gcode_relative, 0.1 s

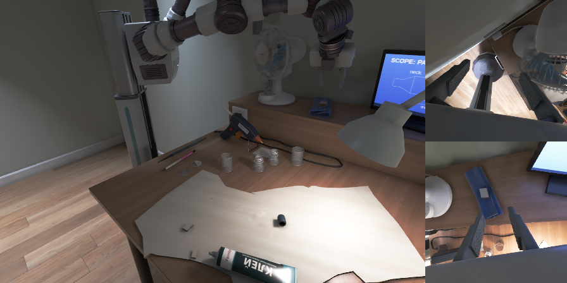R 691 -401 236, 30 40 -87, 80 -61 0, 46. L 514 -6 397, 0 0 -100, 0 -100 0, 104. Camera 324 -1165 428, -4 90 -44, 100 1 -7

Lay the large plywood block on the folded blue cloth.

M2
